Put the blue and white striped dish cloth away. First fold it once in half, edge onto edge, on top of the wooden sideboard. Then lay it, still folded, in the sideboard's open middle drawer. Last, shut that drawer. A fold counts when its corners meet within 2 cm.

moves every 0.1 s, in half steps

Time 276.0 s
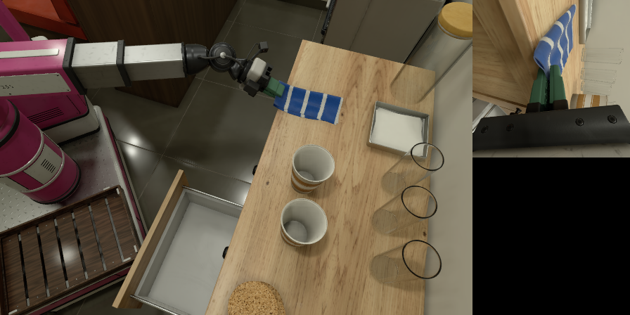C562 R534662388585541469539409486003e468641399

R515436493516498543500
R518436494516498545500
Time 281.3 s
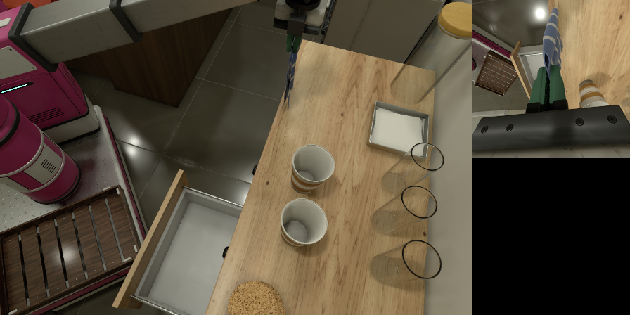C562 R534620385500600500596500473003e507577383

R413504469500460500500
R419506467500460502500
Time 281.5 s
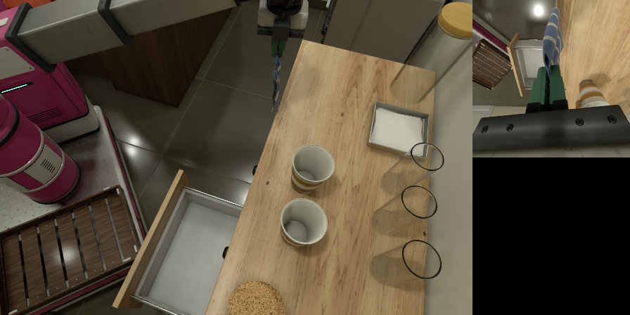C562 R522620381500600500600500491003e498578380

R423510465500460502500
R430518462500460500500
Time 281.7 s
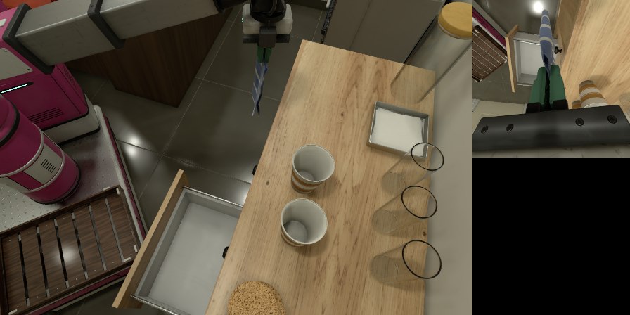C562 R514622378500600500600500505003e490580377

R436528459500460500500
R444544451500462500500
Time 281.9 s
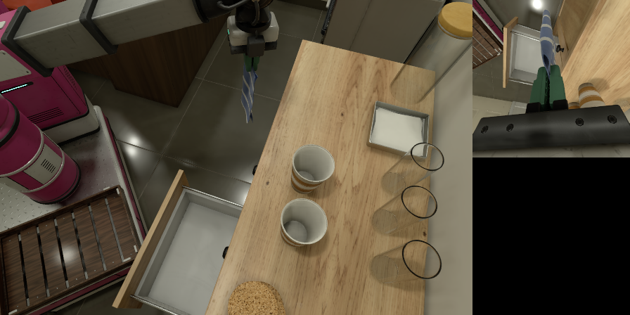C562 R508625374500600500598500520003e484583374

R449560442500462500500
R458574435500460500500
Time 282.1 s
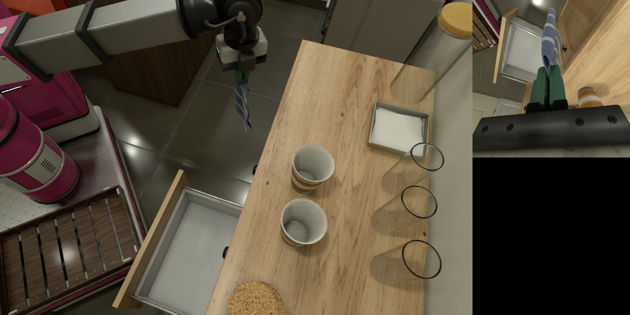C562 R503631368500600500594500533003e478588368

R468580432500460500500
R474584432500462500500
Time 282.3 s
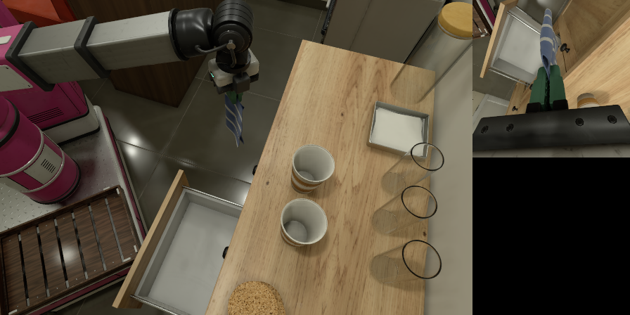C562 R499640361500600501589500546003e475596362

R474586430498462500500
R474586430498460500500
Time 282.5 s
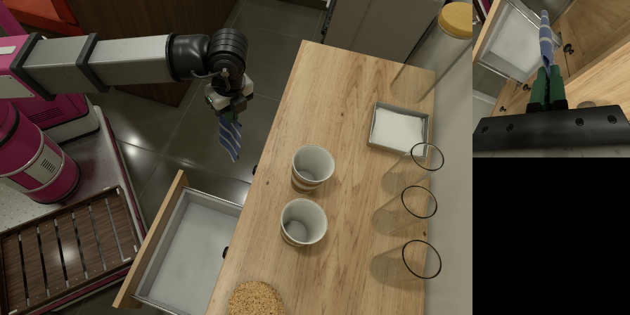C562 R497647356500600501584500555003e472605356

R474586432500460500500
R474584432500462500500
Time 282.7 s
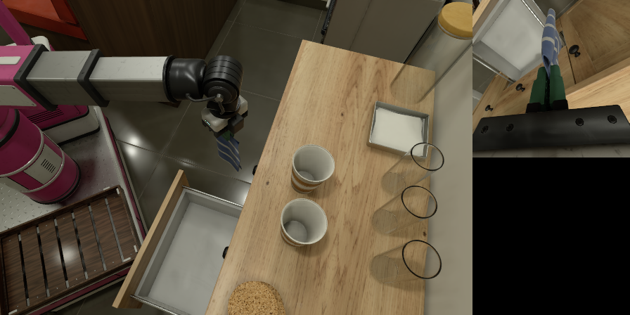C562 R494658347500600500572500569003e470613350

R474586432500462500500
R474586432500462500500
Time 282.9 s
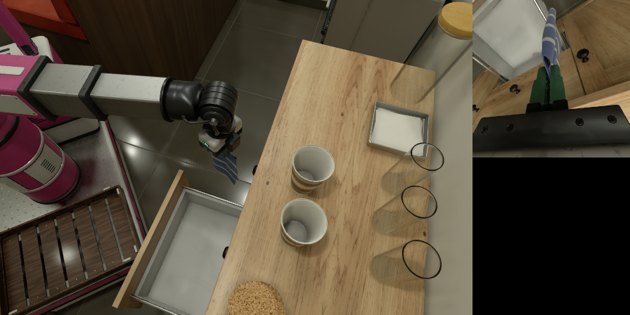C562 R492668340500600500562500578003e467621344

R476588434500460500500
R479590440498460500500
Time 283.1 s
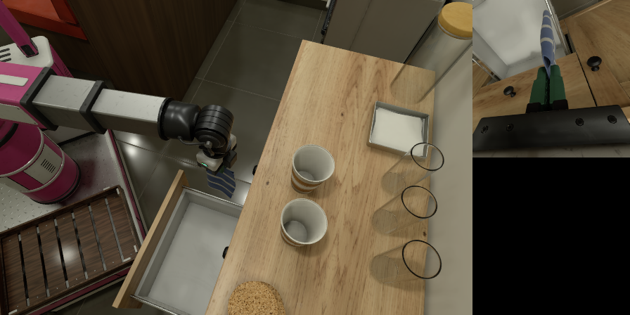C562 R489677333500600501551500586003e465629338

R481592447498464500500
R485592461500476500500
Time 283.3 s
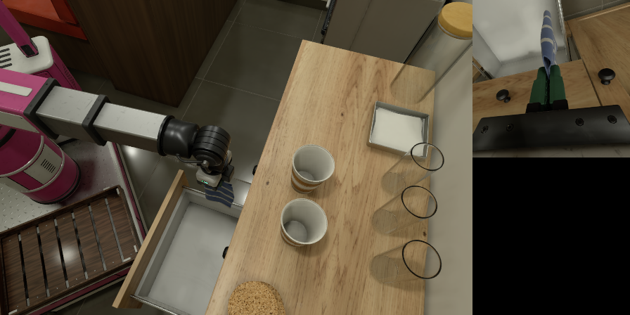C562 R487687328499600500538500592003e463638334

R487592469500488498500
R492592479
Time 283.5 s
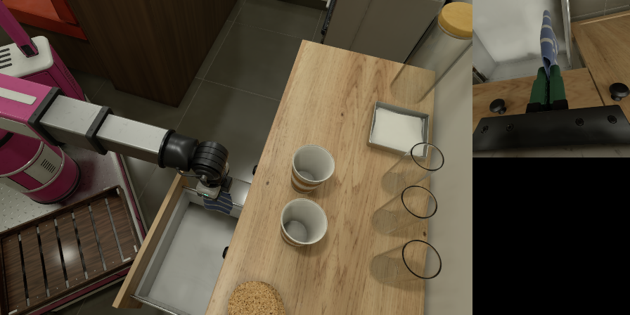C562 R486697324500600500534500594003e462647331

R495592486
R497594492
